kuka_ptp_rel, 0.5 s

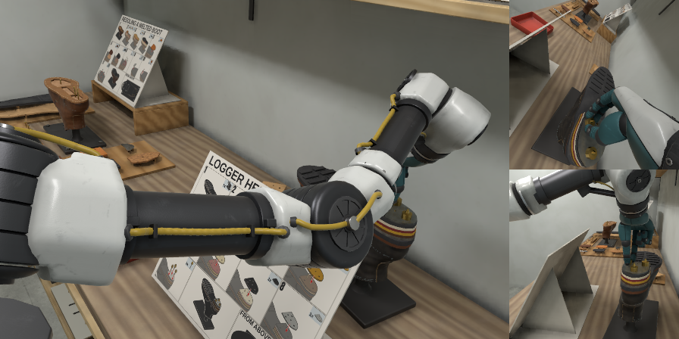R joints 51 53 54 66 -93 -55, 491 -597 238, 0 0 -100, 85 53 0, 9, tips 16 34 124, 25 58 126, 6 59 125, -10 42 56, -22 42 51. Torso joints 405. Base. Camera -267 -396 658, 90 4 -44, 7 -100 4

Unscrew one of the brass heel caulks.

PTP_REL {A1 -8.27, A2 2.79, A3 9.74, A4 2.33, A5 5.97, A6 13.19}
GRIP(0.0)
SET_thumb({thumb_x -0.4, thumb_y -8.1, thumb_z 2.8})
SET_index({index_x 1.2, index_y 4.4, index_z 1.7})
SET_middle({middle_x 0.3, middle_y 2.9, middle_z 1.3})
